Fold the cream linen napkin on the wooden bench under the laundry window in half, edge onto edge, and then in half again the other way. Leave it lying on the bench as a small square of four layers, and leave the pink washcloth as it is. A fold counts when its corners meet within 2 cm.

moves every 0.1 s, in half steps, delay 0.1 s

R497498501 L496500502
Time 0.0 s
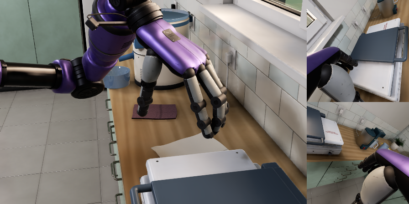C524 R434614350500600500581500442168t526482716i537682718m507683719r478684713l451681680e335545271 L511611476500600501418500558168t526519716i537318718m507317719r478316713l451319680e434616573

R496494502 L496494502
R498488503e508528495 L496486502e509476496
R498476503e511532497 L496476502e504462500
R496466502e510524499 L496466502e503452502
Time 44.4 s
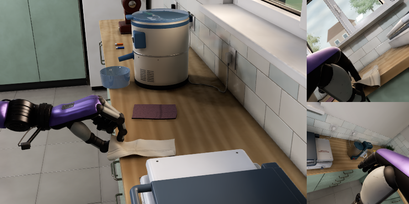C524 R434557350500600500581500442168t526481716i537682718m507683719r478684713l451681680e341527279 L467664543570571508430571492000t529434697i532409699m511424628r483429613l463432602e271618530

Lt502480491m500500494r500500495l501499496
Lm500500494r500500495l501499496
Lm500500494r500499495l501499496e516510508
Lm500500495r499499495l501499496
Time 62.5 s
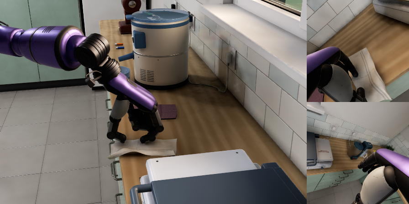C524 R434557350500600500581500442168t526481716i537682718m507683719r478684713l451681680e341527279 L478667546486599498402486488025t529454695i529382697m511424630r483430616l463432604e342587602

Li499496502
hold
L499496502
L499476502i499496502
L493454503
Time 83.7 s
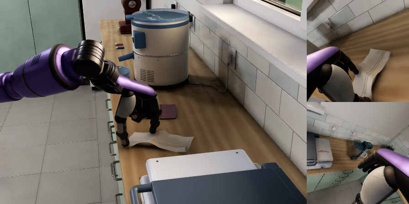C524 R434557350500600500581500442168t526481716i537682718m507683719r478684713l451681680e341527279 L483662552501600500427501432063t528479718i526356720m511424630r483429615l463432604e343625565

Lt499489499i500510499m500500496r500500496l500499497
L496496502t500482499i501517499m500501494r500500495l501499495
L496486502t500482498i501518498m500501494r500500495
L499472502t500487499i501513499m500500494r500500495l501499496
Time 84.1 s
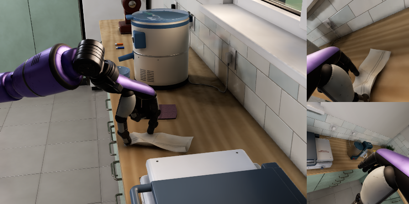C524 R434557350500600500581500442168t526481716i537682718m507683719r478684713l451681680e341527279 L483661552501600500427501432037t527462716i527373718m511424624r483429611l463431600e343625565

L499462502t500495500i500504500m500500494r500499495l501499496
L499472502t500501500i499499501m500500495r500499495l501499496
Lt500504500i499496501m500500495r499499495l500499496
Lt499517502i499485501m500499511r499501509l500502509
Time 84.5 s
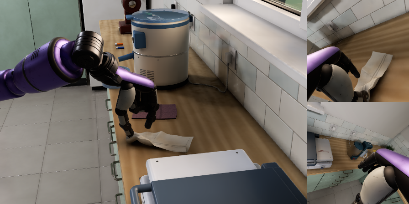C524 R434557350500600500581500442168t526481716i537682718m507683719r478684713l451681680e341527279 L483656552501600500427501432033t527459716i527376719m511424617r483429604l463429594e345625565

Lt499518502i499483501m500500511
Li500488500m500499511
Lt500505500r500500503
R497498501 Lr500500501
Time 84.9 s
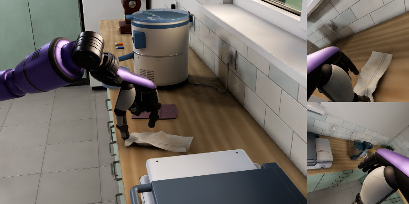C524 R434557350500600500581500442168t526481716i537682718m507683719r478684713l451681680e341527279 L483656552500600500427500432059t526477718i526359719m511424630r482430615l463432604e345625565

L499498502
L496496507499508502500t500485491i500508500
L493492515498522503500t500487495i500512496
L491488522497530505500t500491494i500512492
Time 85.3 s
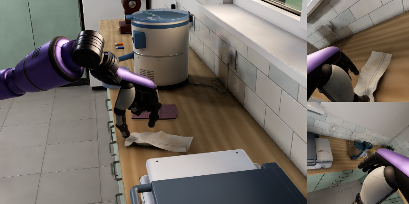C524 R434557350500600500581500442168t526481716i537682718m507683719r478684713l451681680e341527279 L482655553499600500422499437043t526465712i526368718m511423630r482430616l463432605e344623568

L491486525497532505500t500496495i502512483
L492484524497534505500t500497494i502509483
L491486522497534505500i501503491
L490486524498532503500t501496494i500501497e507464542
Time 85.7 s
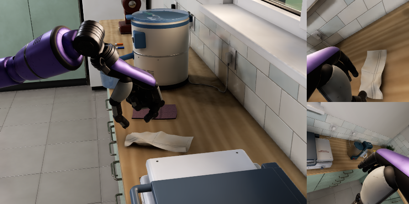C524 R434557350500600500581500442168t526481716i537682718m507683719r478684713l451681680e341527279 L481653558493600499409493460033t526461706i529381699m511423630r482430616l463432605e340615578

L491486525496532502500t502495490i500501499
L491486522495532504500t502496491
L491484522497532505500t501498499i500501499m500500499
L491484522497530505500t500496504i501506498m500500496r500499497l500500497
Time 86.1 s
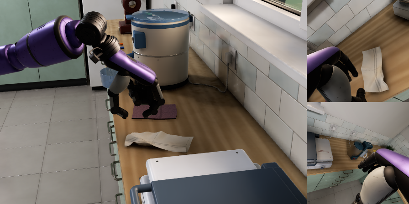C524 R434557350500600500581500442168t526481716i537682718m507683719r478684713l451681680e341527279 L479650562489599500402489484027t528456697i529381698m511423630r482430616l463432605e338607586

L492486524497530505500t500500501i500500499m500501500r500499500l501500500
L493490519498524503500t500499499i500501500m500500501l501500500
Lt500501497i499497501m500500502r500500502
Lt501500497
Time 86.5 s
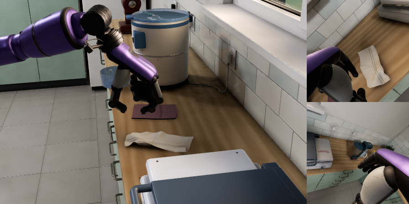C524 R434557350500600500581500442168t526481716i537682718m507683719r478684713l451681680e341527279 L478648566485599501401485502025t528455698i529383697m511424629r483429615l463431604e339602591

L498496499
Lt500500499
hold
L503504499498502499500
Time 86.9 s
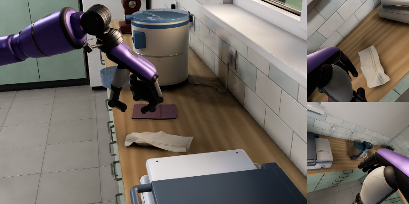C524 R434557350500600500581500442168t526481716i537682718m507683719r478684713l451681680e341527279 L478648566486599501401486501026t529455696i529381698m511424630r483429616l463431604e338602591

L532522480498510492500
L559540459498520485500
L564548455499524483500
L551544464498524480500
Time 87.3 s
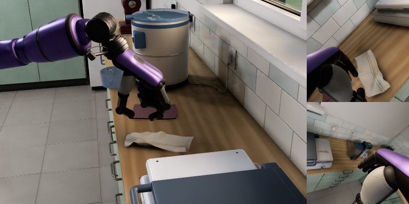C524 R434557350500600500581500442168t526481716i537682718m507683719r478684713l451681680e341527278 L489655559492600501401492514026t529455696i529381698m511424630r483429616l463431604e343604589

L527540479497518482500
L507536493498512485500
L498534499
L497534501
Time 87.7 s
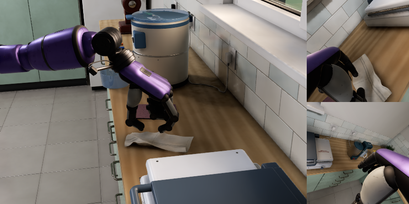C524 R434557350500600500581500442168t526481716i537682718m507683719r478684713l451681680e341527279 L493664556500600501403500524026t529455696i529381698m511424630r483429616l463431604e342607587

L497530501
L497524501498500496500
L497512501
hold
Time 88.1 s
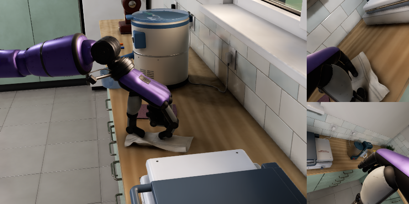C524 R434557350500600500581500442168t526481716i537682718m507683719r478684713l451681680e341527279 L493668555502600499403502524026t529455695i529382697m511424630r483429616l463431604e340608585

hold
hold
L498502506500488500500
L501502510500476500500
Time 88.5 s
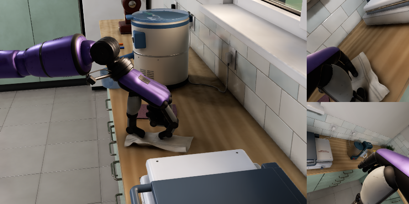C524 R434557350500600500581500442168t526481716i537682718m507683719r478684713l451681680e341527279 L494668556502600499402502521026t528455695i529382697m511424630r483429616l463431604e339609584

L499502509500472500500
L494502506502474501500
L487502501502474501500t501500501
L479502496502476501500
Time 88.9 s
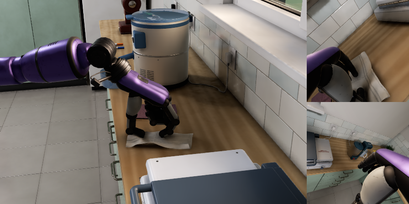C524 R434557350500600500581500442168t526481716i537682718m507683719r478684713l451681680e341527279 L493668557502600499400502500025t528454695i529381698m511424630r483429616l463431604e337616577

R496498502 L469504490502482501500i500500501
L463504484502488501500
L459504479502492501500
L457504475501494503500
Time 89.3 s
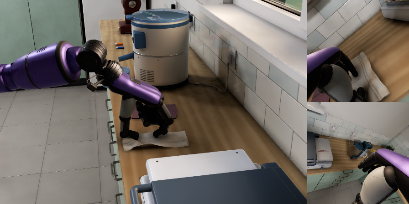C524 R434557350500600500581500442168t526481716i537682718m507683719r478684713l451681680e341527279 L486668554504600500401504489025t529454696i529381698m511424630r483429616l463431604e330620571

L458504476
L463504479t500502501
L470504484t500502500i500500499
L477504488
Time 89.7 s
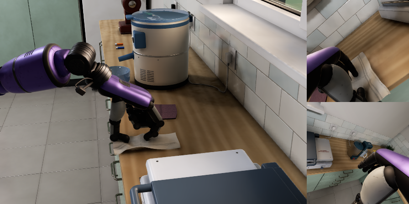C524 R434557350500600500581500442168t526481716i537682718m507683719r478684713l451681680e341527279 L479668549503600501401503487025t529454696i529381698m511424630r483429616l463431604e324621568

L485504493
hold
Lt500502501i500501500
Lt499502501
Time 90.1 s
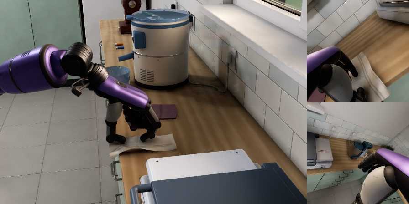C524 R434557350500600500581500442168t526481716i537682718m507683719r478684713l451681680e341527279 L478668548502600500401502487026t529454695i529381697m511424630r483429616l463431604e323621568

L496500502
L492490502
L484478499501500498500
L467476489502500489500t500499500
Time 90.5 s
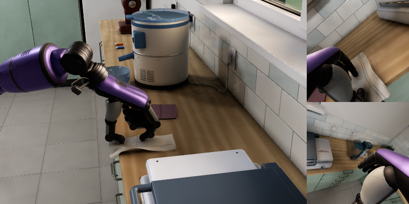C524 R434557350500600500581500442168t526481716i537682718m507683719r478684713l451681680e341527279 L476666548503600500401503487027t528456696i529382698m511424630r483429616l463431604e322621568

L447484479503498481500e429508462
L433494472503496473500e394490466
L429498470505498470500e383472476
L441504477504500467500e393472468
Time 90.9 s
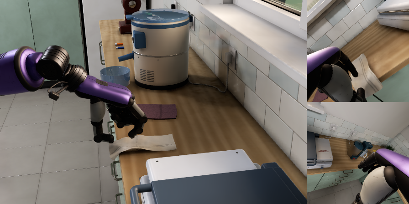C524 R434557350500600500581500442168t526481716i537682718m507683719r478684713l451681680e341527279 L465663543520598504403521486026t528455696i529382698m511424630r483429616l463431604e297617563

L458510488502500466500e406490439
L470516495502500466500e423504416
L473520497502500466500e436506410
L478522498501502465500e448512406
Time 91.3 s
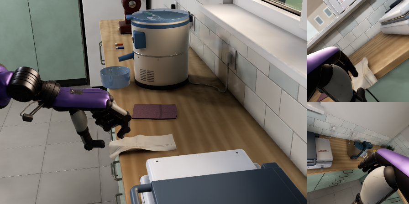C524 R434557350500600500581500442168t526481716i537682718m507683719r478684713l451681680e341527279 L460664541545589508412545487026t528455696i529382698m511424630r483429616l463431604e274612547

L482524498504502464500
L487528499504500464500
L492530497504498464500
L497530498502498466500
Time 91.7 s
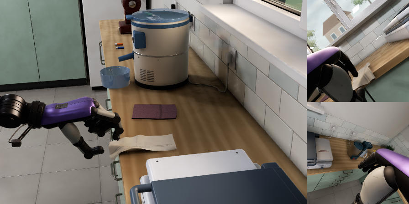C524 R434557350500600500581500442168t526481716i537682718m507683719r478684713l451681680e341527279 L459668541567573510427568490026t528455696i529382698m511424630r483429616l463431604e265616523

L501526498502498471500
L514516504502498482500
L529506506
L535498505
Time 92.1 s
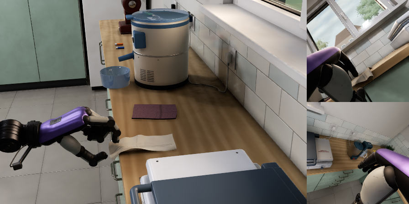C524 R434557350500600500581500442168t526481716i537682718m507683719r478684713l451681680e341527279 L462670542578561511439579492026t528455696i529382698m511424630r483429616l463431604e270622511

L528494504498498506500
L515482502500498507500
L506468502499500509500
L503464502499500513500
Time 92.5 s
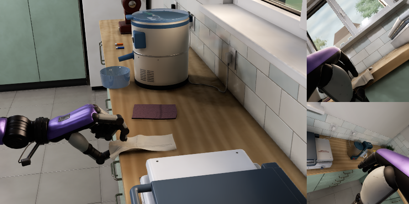C524 R434557350500600500581500442168t526481716i537682718m507683719r478684713l451681680e341527279 L466667542575565511435576491026t528455696i529382698m511424630r483429616l463431604e272622516

L505468503498500515500
L503480502
hold
hold
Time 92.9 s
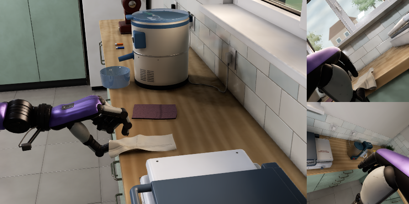C524 R434557350500600500581500442168t526481716i537682718m507683719r478684713l451681680e341527279 L467664542569571510429570490026t528455696i529382698m511424630r483429616l463431604e272620524

hold
Lt501496499i501504500
L499500502500500500500
Li500505500
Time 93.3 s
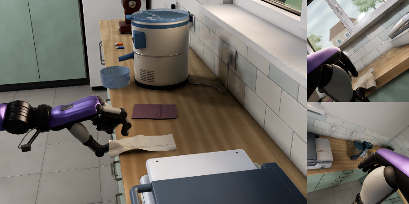C524 R434557350500600500581500442168t526481716i537682718m507683719r478684713l451681680e341527279 L467664542570571510430571490021t529452695i530385698m511424630r483429616l463431604e272620523

L497498501t500494500i500504500
Li500505500
Li500505500
Lt500498500i500505500
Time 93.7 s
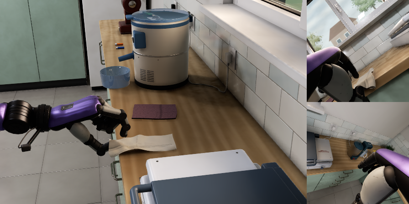C524 R434557350500600500581500442168t526481716i537682718m507683719r478684713l451681680e341527279 L467664542570571510430571490013t529446695i530390698m511424630r483429616l463431604e271620523

Lt500498500i500505500
Lt500498500i500505500
Lt500497500i500505500
Lt500497500i501505500
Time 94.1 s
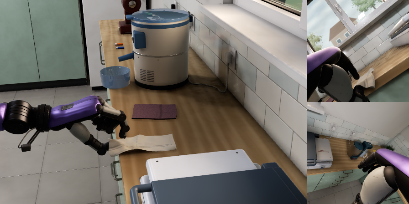C524 R434557350500600500581500442168t526481716i537682718m507683719r478684713l451681680e341527279 L467664542570571510430571490008t529444695i530395698m511424630r483429616l463431604e271620523

Lt500497500i501506500
Lt500497500i501506500
Lt500496500i500506499
Lt500496500i500506499
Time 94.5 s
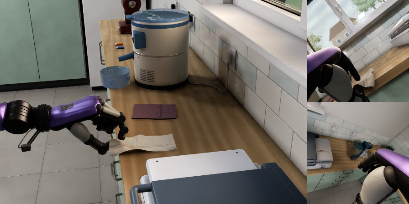C524 R434557350500600500581500442168t526481716i537682718m507683719r478684713l451681680e341527279 L467664542570571510430571490000t529440696i531402698m511424630r483429616l463431604e271620523

Lt500496500i500505500
Lt500496500i500505500
Lt500496500i501505500
Lt500496500i501505499
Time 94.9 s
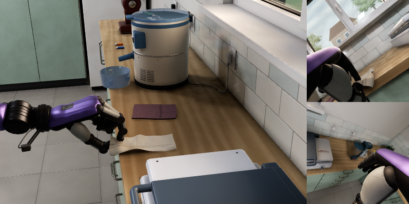C524 R434557350500600500581500442168t526481716i537682718m507683719r478684713l451681680e341527279 L467664542570571510430571490000t529435696i532407699m511424629r483429616l463431604e271620523

Lt500495500i501505499
Lt500495500
Lt501496498i501505497r500500499
Lt501489495i502513493m500500496r500500496l500500497
Lt502482492i503519489m500501494r500500495l501500495
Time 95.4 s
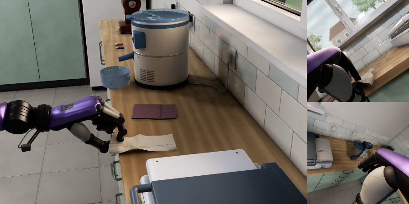C524 R434557350500600500581500442168t526481716i537682718m507683719r478684713l451681680e341527279 L467664542570571510430571490000t529433696i532408699m511424628r483429614l463431603e271620523

Lt502480491i504520488m500501494r500500495l501499496
Lm500500494r500500495l501499496
Lm500500494r500499495l501499496
Lm500500495r500499495l501499496e517512503
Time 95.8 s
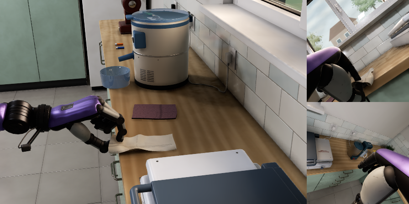C524 R434557350500600500581500442168t526481716i537682718m507683719r478684713l451681680e341527279 L467664542570571510430571490000t529433696i532409699m512424620r483429607l463430597e271620523

Lm500500495r500499495l500499496
Lm500500495r499499495l500499496
Lm500500495r499499495l500499496
L499498502m499499496r499498496l500499497
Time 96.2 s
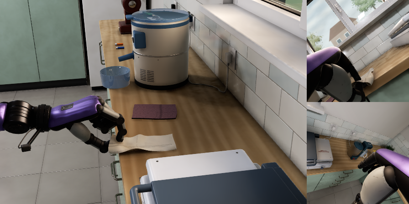C524 R434557350500600500581500442168t526481716i537682718m507683719r478684713l451681680e341527279 L467664542570571510430571490000t529433696i532409699m512424613r483428601l462429591e271620524

Lm499498497l500498498
Lm500498498r500497498e517510506
Lm500498499
Lm500499499r499498499
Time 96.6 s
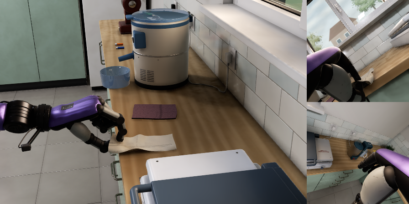C524 R434557350500600500581500442168t526481716i537682718m507683719r478684713l451681680e341527279 L467663542570571510430571490000t529433696i532409699m512422610r483426598l462427589e271620525

L497498501
hold
L499498502499500502500r500499499e518508516
L504494500494494513500e527498562
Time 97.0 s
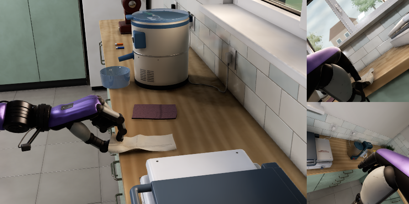C524 R434557350500600500581500442168t526481716i537682718m507683719r478684713l451681680e341527279 L467663542570571510430570490000t529433696i532409699m511421609r482425598l461426589e271620526

L511490502492490524500
L513486501491488530500e562486631
L512488500491488532500e581490631
L510488499491490532500e595500612
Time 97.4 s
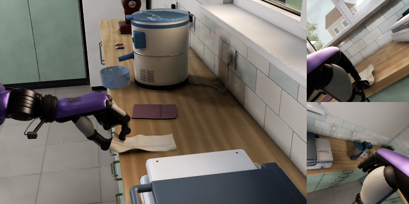C524 R434557350500600500581500442168t526481716i537682718m507683719r478684713l451681680e341527278 L469662542553584511419554478000t529433696i532409699m511421609r482425598l461426589e279616548

L513488499491490532500e608510594
L513490499491490532500e621516578
L514488500491490532500e629520565
L513490501491490532500e638524551
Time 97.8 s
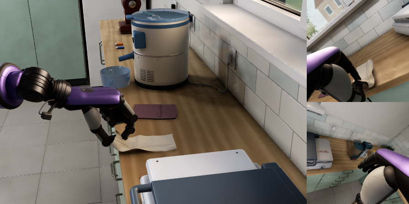C524 R434557350500600500581500442168t526481716i537682718m507683719r478684713l451681680e341527278 L470661542532594508412533467000t529433696i532409699m511421609r482425598l461426589e297616563

L515488502490490534500e646526542
L515490502492490535500
L515490502494492532500
L511492502496494521500
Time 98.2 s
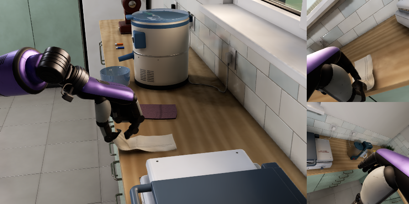C524 R434557350500600500581500442168t526481716i537682718m507683719r478684713l451681680e341528278 L472660542509600503410510458000t529433696i532409699m511421609r482425598l461426589e320619570

hold
hold
hold
hold
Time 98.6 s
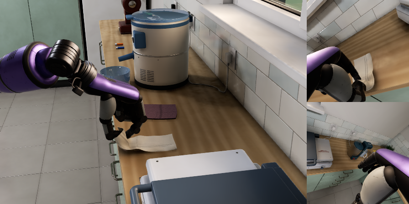C524 R434557350500600500581500442168t526481716i537682718m507683719r478684713l451681680e341527279 L472659542505600502410506457000t529433696i532409699m511421609r482425598l461426589e324620570

hold
L497500501
hold
hold
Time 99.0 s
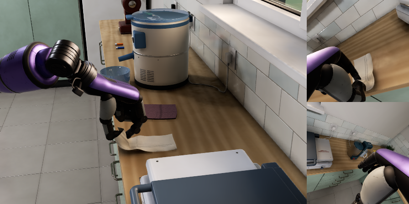C524 R434557350500600500581500442168t526481716i537682718m507683719r478684713l451681680e341527279 L472659542505600503410506457000t529433696i532409699m511421609r482425598l461426589e324620570

L510498506500506500500
L530494516500514500500
L545490526499520497500
L548488528499522497500
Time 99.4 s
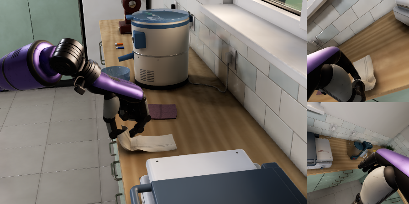C524 R434557350500600500581500442168t526481716i537682718m507683719r478684713l451681680e341527279 L478659544505600503406506465000t529433696i532409699m511421609r482425598l461426589e328616575

L548486525497516505500e581474539
L553484524492506516500e621474536
L558482525491500525500e649472530
L559480523492498528500e658468524
